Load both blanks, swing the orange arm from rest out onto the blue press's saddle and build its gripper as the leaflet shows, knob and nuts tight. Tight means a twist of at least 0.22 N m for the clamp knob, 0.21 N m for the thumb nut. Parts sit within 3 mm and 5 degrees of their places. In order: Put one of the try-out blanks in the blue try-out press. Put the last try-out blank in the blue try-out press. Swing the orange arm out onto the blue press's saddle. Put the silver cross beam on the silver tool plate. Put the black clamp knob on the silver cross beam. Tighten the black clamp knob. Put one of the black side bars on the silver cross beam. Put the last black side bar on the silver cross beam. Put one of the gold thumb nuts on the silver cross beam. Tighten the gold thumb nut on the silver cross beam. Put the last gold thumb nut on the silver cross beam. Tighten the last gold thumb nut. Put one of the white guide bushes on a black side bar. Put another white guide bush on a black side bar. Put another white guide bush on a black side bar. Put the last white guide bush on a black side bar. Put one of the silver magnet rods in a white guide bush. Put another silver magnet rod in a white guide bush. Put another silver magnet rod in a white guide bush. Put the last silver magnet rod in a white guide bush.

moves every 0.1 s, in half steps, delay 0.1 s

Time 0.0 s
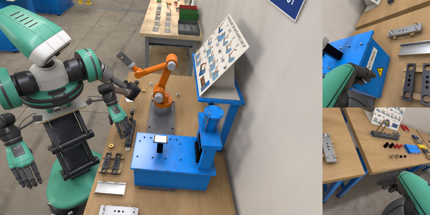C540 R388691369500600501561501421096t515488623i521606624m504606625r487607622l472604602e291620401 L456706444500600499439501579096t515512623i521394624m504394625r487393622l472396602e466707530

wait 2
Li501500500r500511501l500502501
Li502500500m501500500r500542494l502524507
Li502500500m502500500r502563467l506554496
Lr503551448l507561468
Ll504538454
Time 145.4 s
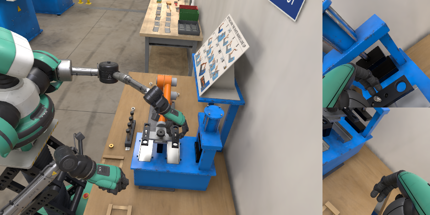C540 R469675347500600501599500515038t515521624i524573625m507573626r490540566l479539560e385658290 L527678413503600497400503508030t515474624i523429626m506429626r490458556l478459551e445644480

L500498500t500508501i500498500m500498500r500501506l500501503
L500488500i500501500m500501500l501502504
L500460500r500500503l501502503
L494434505500502500500t500499500r500500502l501501503e501466504
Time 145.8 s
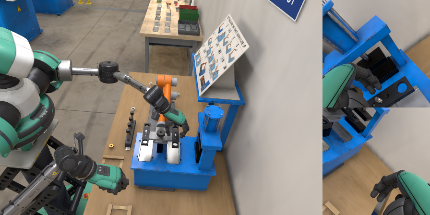C540 R469675347500600501599500515038t515521624i524573625m507573626r490540566l479539560e385658290 L528676413503600497400503508041t515482625i523427626m506427625r490460562l478461556e445643480

L473428525500510500500t500497500r500500502
L452432550502518499500r500500502l500500502
L438446568500522500500r500500502
L430460576501526502500r500500502
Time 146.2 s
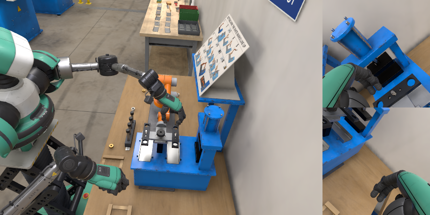C540 R469675347500600501599500515038t515521624i524573625m507573626r490540566l479539560e385658290 L520662420504600497401504517038t515480625i523427626m506427625r490460564l479461558e444638488

L424472578501528502500
L420478576501530502500
L415498570502532503500e437506593
L413518561502534503500
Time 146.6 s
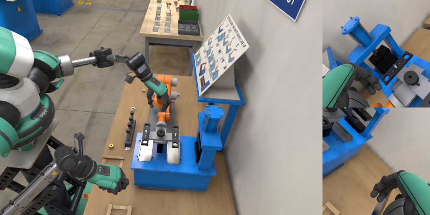C540 R469675347500600501599500515038t515521624i524573625m507573626r490540566l479539560e385658290 L506656434504600497406504534038t515480625i523427626m506427625r490460566l479461559e434639509

L414546548501534504500
L420566536500534503500
L428580523501532502500
L433590514501530502500
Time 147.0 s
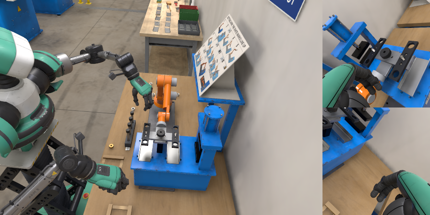C540 R469675347500600501599500515038t515521624i524573625m507573626r490540566l479539560e386658290 L486667446503600498419503559038t515480625i523427626m506427625r490460566l479461559e419643526

L434594509501528502500
L436594507500526503500
L437592509500526503500
L437592509501528502500
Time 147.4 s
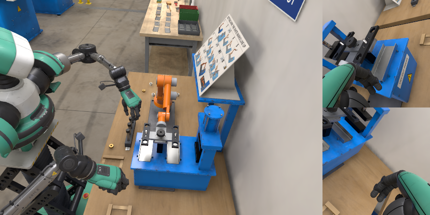C540 R469675347500600501599500515038t515521624i524573625m507573626r490540566l479539560e386658290 L472687447501600498433502574038t515480625i523427626m506427625r490460566l479461559e406647533

L437592509501528502500
L437592509501526502500
L437592509500526500500
L436590507500528500500
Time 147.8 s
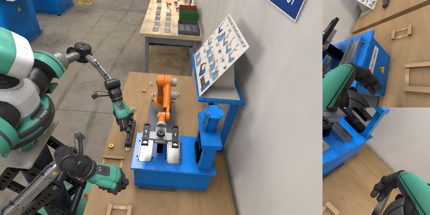C540 R469675347500600501599500515038t515521624i524573625m507573626r490540566l479539560e386658290 L458708449500600499450501586038t515480625i523427626m506427625r490460566l479461559e397648537

L439592508501526502500
L442590508501524502500
L459580505500518500500
L478562504500510500500e506512495
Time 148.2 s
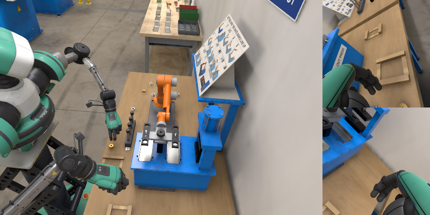C540 R469675347500600501599500515038t515521624i524573625m507573626r490540566l479539560e386658290 L445727451500600499467500594038t515480625i523427626m506427625r490460566l479461559e392650538

L491534502
L497510500
hold
hold
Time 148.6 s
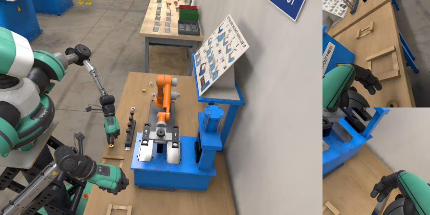C540 R469675347500600501599500515038t515521624i524573625m507573626r490540566l479539560e385658290 L444734451500600499469501595038t515480625i523427626m506427625r490460566l479461559e393652537

hold
hold
L503498500
hold
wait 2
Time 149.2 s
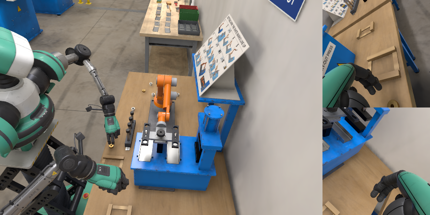C540 R469675347500600501599500515038t515521624i524573625m507573626r490540566l479539560e385658290 L444734451500600499469500595038t515480625i523427626m506427625r490460566l479461559e393652537

L500532500t500496499i500503499m500502499
L501564502502500499500t501492499i500505499m500504499r500500498l500499499
L500566503t500497500i500502500m500501500r499500500l500499500
L498550501t500495499i500503500m500502500r500500499l500499500
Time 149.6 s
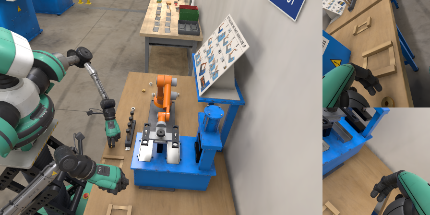C540 R469675347500600501599500515038t515521624i524573625m507573626r490540566l479539560e385658290 L444742451500600500469500595030t515475624i523431625m506430625r490460565l478461559e395655536

L498526501t500503500i501498500m500499500r500500501l501500501
Lm500499500
L500500500i500498500
hold
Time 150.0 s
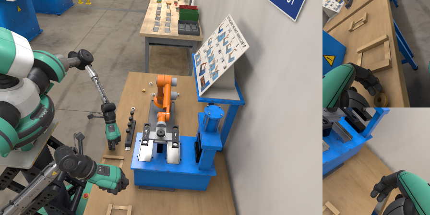C540 R469675347500600501599500515038t515521624i524573625m507573626r490540566l479539560e385658290 L444747451500600500469500595033t515477624i524429625m506429625r490460566l479461559e396658535

Lt500498500i500502500m500502500
L500502500t500492500i500508500m500508500
L499504498t500489500i500511500m500511500
Lt500499500i500501500m500501500
Lt501492498i499502499m500500499r500500499l500500499
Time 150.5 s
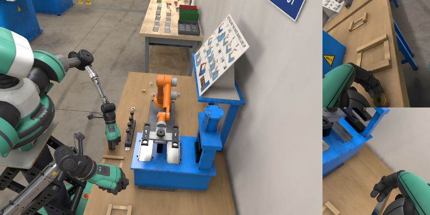C540 R469675347500600501599500515038t515521624i524573625m507573626r490540566l479539560e385658290 L444748451501600500469500595022t515472625i524436626m506436625r490460566l479461559e396658535

Lt502483494i499505497m500504497r500500497l500500497
Lt503479493i499509497m500508496
Lt502482494i499510497r500500497
Lt502482495i498513497m499510497r500500497l501499498
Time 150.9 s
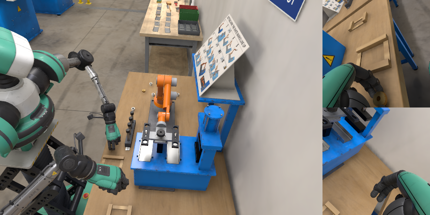C540 R469675347500600501599500515038t515521624i524573625m507573626r490540566l479539560e385658290 L444748451500600500469500595020t515469623i524434625m507435624r490460563l479461557e396658535

L500496500t502482494m499509497l501499498
L500486500r500500497l501499498
L503456498500498500500r500500497l500500498
L507426492500494500500
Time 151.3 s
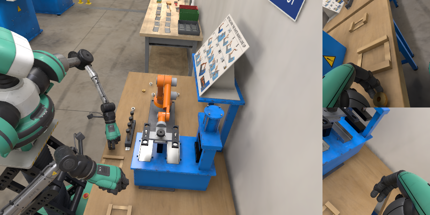C540 R469675347500600501599500515038t515521624i524573625m507573626r490540566l479539560e385658290 L444746451500600500469500595020t515470624i524435625m506436624r490460560l479460554e396658535

L512406479500484500500r500499497l500500498
L521400467501474502500
L526398461501468502500
L529398459498466501500t502481494r499499499l500499499
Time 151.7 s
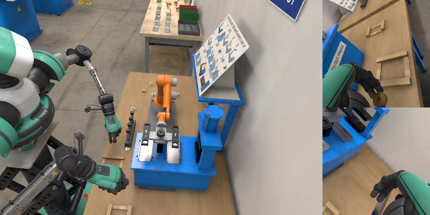C540 R469675347500600501599500515038t515521624i524573625m507573626r490540566l479539560e385658290 L447725446500600501456499590020t515470624i524435625m506436624r490459557l479460552e395653537

L536402458498464501500
L541404458500464500500e552502477
L548408457500464500500r500498499l500499499
L556412459500466500500
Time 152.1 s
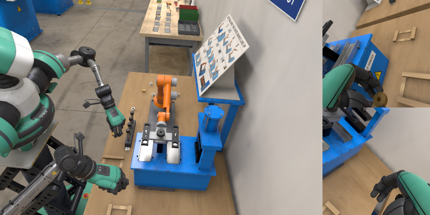C540 R469675347500600501599500515038t515521624i524573625m507573626r490540566l479539560e385658290 L455704437500600500434500575020t515470624i524435625m506436624r490458556l478459551e402653534

L564416458500466500500
L568420460500466500500
L570422461502466499500
L572422460502466499500
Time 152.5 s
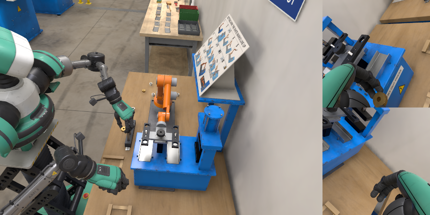C540 R469675347500600501599500515038t515521624i524573625m507573626r490540566l479539560e385658290 L469686429499600500417500555020t515470624i524435625m506436624r490457556l478458551e418654524

L572422460500466500500e572472425
L570422461500466500500e563464427
L570424461500466497500e556460421
L567432463500466497500
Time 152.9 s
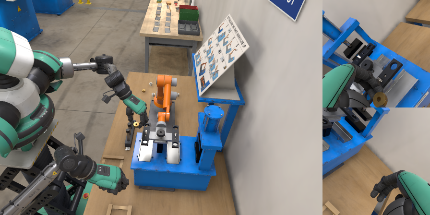C540 R469675347500600501599500515038t515521624i524573625m507573626r490540566l479539560e385658290 L485669420499600500405499532020t515470624i524435625m506436624r490457556l478458551e434649508

L549470472502476499500
L530506483502486499500
L514516495
L503508500499498498500
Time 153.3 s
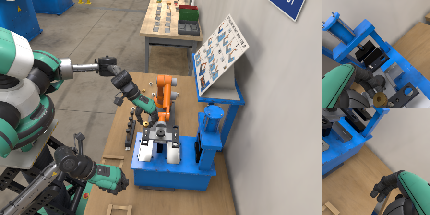C540 R469675347500600501599500515038t515521624i524573625m507573626r490540566l479539560e385658290 L494664415499600500401499517020t515470624i524435625m506436624r490457556l478458551e441644495

hold
L500500500
L500502500
L498520501499500498500t501481494i498512496m500507498
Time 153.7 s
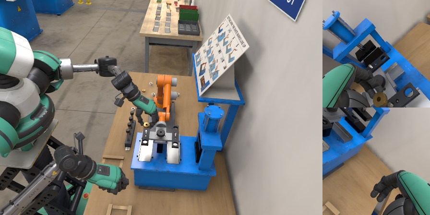C540 R469675347500600501599500515038t515521624i524573625m507573626r490540566l479539560e385658290 L495665415500600500401500516020t515470624i524435625m506436624r490457556l478458551e441644495

L497538502497500500500
L498532504
L501516502
L504508502
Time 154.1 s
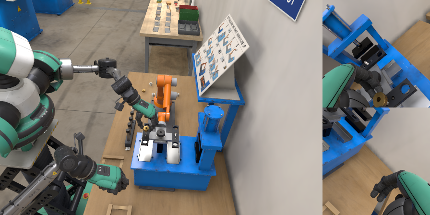C540 R469675347500600501599500515038t515521624i524573625m507573626r490540566l479539560e385658290 L495671415500600499401500516020t514470624i523435625m506436625r490457556l478458551e440648497

L502508503
L501508502
L500508500
L500504500
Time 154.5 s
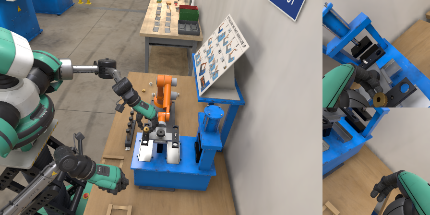C540 R469675347500600501599500515038t515521624i524573625m507573626r490540566l479539560e385658290 L495673415500600499401500516020t514470624i523435625m506436625r490457556l478458551e440649497

hold
hold
hold
L500504500502538499500
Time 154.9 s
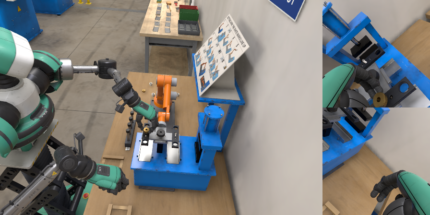C540 R469675347500600501599500515038t515521624i524573625m507573626r490540566l479539560e385658290 L495673415500600499401500516020t514470624i523435625m506436625r490457556l478458551e440649497

L500508500502578499500
L501506502500592500500t503480493
L503504500500594500500e490504517
L502504499498594501500
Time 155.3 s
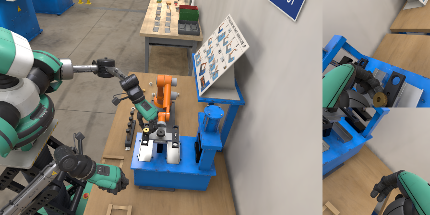C540 R469675347500600501599499515038t515521624i524573625m507573626r490540566l479539560e385658290 L495674415500600500418500557020t515470624i523435625m506437625r490457556l478458551e437650502

L502504499497588500500
L502504499497556500500
hold
hold
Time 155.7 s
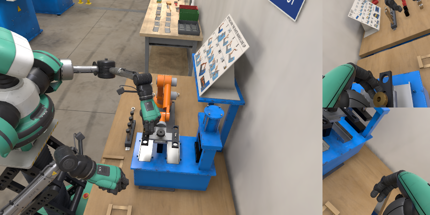C540 R469675347500600501599500515038t515521624i524573625m507573626r490540566l479539560e385658290 L495674415501600500464501593020t516470624i523435625m506437624r490457556l478458551e437651500

hold
L499502498t500490498i499506499m500503499
L498500497t500499500i500500501m500501500
Lt500501500i500499500m500499500
L500500500t500501500i500498500m500498500
L510500517t500501499i500498499m500497499
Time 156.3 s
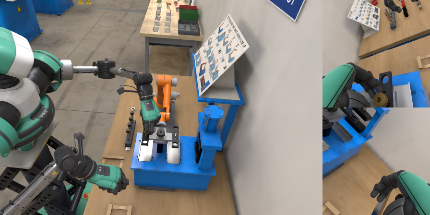C540 R469675347500600501599500515038t515521624i524573625m507573626r490540566l479539560e385658290 L495674415500600500464501593022t516472624i523434626m506436625r490457556l478458551e438651500

L516500533t500502500i500497500m500497500
L503500528t500504500i500497499m500495500r500502504l500502503
L483500515t499504501r500501503
L471500504m500497501r500502507l501502506
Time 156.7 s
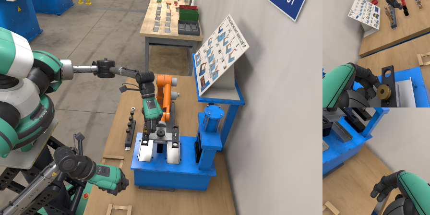C540 R469675346500600501599500514038t515521624i524573625m507573626r490540566l479539560e385658290 L497674419500600500464501593032t516474624i524423626m506432624r490457556l478458551e437651502

L464500494t499502500i500508499m500498501r500500504l501500504
L460500490i500511499r500500504l501500502
L461500484i500512499m501505499r500500502l500500502
L485500469501502502500i500506499m502510498r500500502e511494482
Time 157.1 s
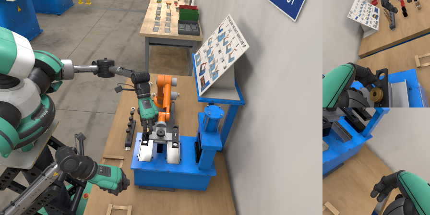C540 R470675347500600501599500515038t515521624i524573625m507573626r490540566l479539560e385658290 L492674417501600499464501593040t515477624i524426625m505420627r490458563l479460557e435652504

L517500455i500501500m501511497
L534500465i500498501m501504499r500500501l500500501
L535502484i500497501m500499500r500501501
L530500500
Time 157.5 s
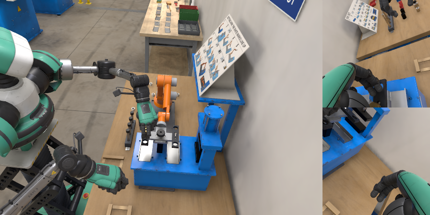C540 R469675347500600501599499515038t515521624i524573625m507573626r490540566l479539560e385658290 L493674411500600500464500593033t516478624i524430625m507431624r490459565l478460558e439651498

L530500510r500501501l501500501
L532502516t491493499
L530502520t490489499l501501501
L510500535t493488499
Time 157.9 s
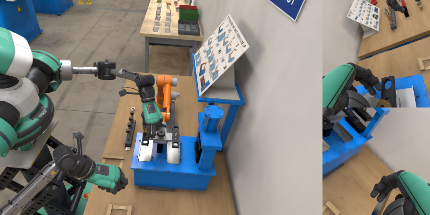C540 R468675347501600501599499515038t515521624i524573625m507573626r490540566l479539560e385658290 L498674412500600500464500593042t518485625i524429625m507429625r490460566l479460559e440650496

L484500546t499495500
L469498535t502501500
L466498515t503503500
L466500498i500506499
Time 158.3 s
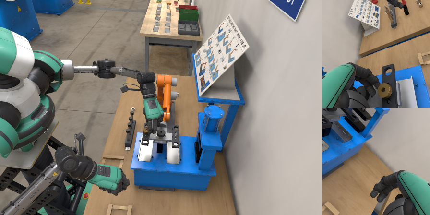C540 R469675347500600501599500515038t515521624i524573625m507573626r490540566l479539560e385658290 L497674419501600500464501593034t513475624i523424626m507429625r490460566l479461560e437651502

L464500492i500512499
L462500488i500514498m500502500
L462500486i499512498m501507499
L487500472i500505499m501510498e511494482
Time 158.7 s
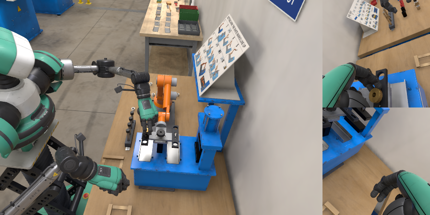C540 R470675346500600501599500514038t515521624i524573625m507573626r490540566l479539560e385658290 L491674417501600500464501593038t515477624i524428625m506421626r490460566l479461560e435652504

L518500457i500498500m500510498e523490461
L534500465i500496501m500504499
L536502481i500496501m500499500
L530500498m500497501
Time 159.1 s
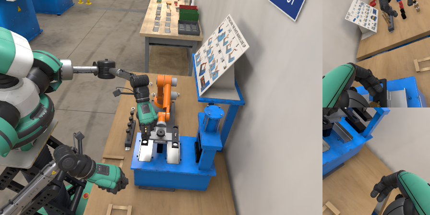C540 R469675347500600501599500515038t515521624i524573625m507573626r490540566l479539560e385658290 L493674411500600500464500593032t515478624i524431625m506431624r490460566l479461560e438651498

L530500510
L533500518t491493499
L531502522t490490499
L510502535t492488499
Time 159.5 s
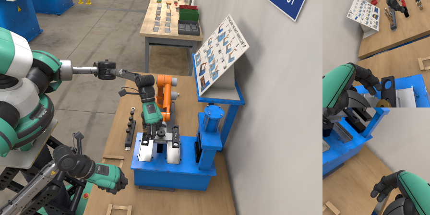C540 R468675347501600501599499515038t515521624i524573625m507573626r490540566l479539560e385658290 L498674412500600500464500593042t519485625i524429625m506429625r490460566l479461560e440650496

L484500546t498495500
L469498535t502501500
L466498515
L466500498
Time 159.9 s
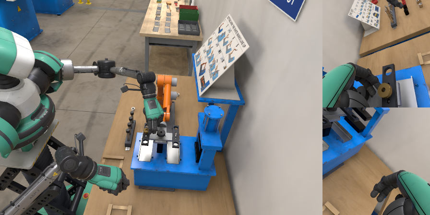C540 R469675347500600501599500515038t515521624i524573625m507573626r490540566l479539560e386658290 L498674419501600500464501593034t512475624i523424626m506429625r490460566l479461560e437651502

L464500492i500511499
L460500490i500513498
L462500486i499512498m501507498
L489500471i500505499m501511497
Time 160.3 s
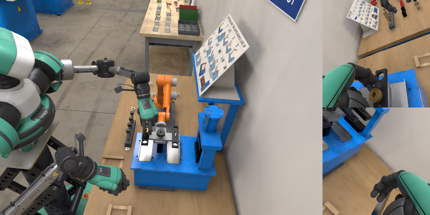C540 R470675346500600501599500514038t515521624i524573625m507573626r490540566l479539560e385658290 L491674417501600499464501593038t514477624i524428625m506420627r490460566l479461560e435652505

L518500457i500498501m500511498
L533502464i500496501m500504499
L534502482m500499501e514490475
L532500499m500497501
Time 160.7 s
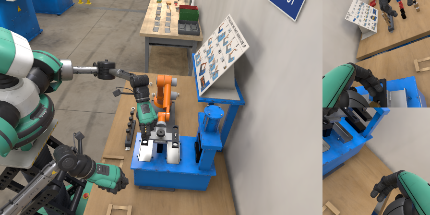C540 R469675347500600501599500515038t515521624i524573625m507573626r490540566l479539560e385658290 L492674411500600500464500593032t515478624i524430625m506432624r490460566l479461560e438652498

L530500510
L532502516t492493499
L533502518t490490499
L522500509t492489499
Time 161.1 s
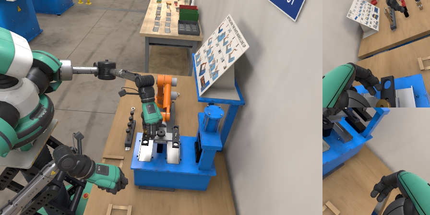C540 R468675347501600501599499515038t515521624i524573625m507573626r490540566l479539560e385658290 L498674412500600500464500593041t519485625i524429625m506429625r490460566l479461560e440651496

L507500502t498495500
Lt502501500
hold
L498498501t503503500
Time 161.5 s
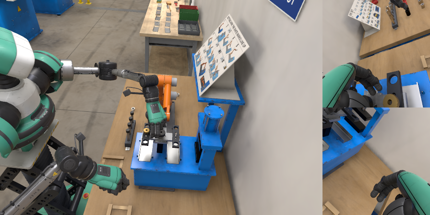C540 R469675347500600501599500514038t515521624i524573625m507573626r490540566l479539560e386658290 L501675413500600500464500593031t512475624i524429625m506429625r490460566l479461560e440651496

hold
L497500512
L484498536
L475498541
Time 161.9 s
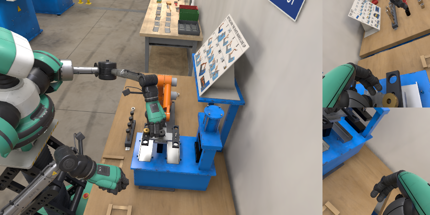C540 R469675347500600501599500515038t515521624i524573625m507573626r490540566l479539560e385658290 L501675414500600500464500593034t515478624i524429625m506429625r490460566l479461560e439651497

L471498524
L468500504
L464502494i501508499
L461500491i501512499
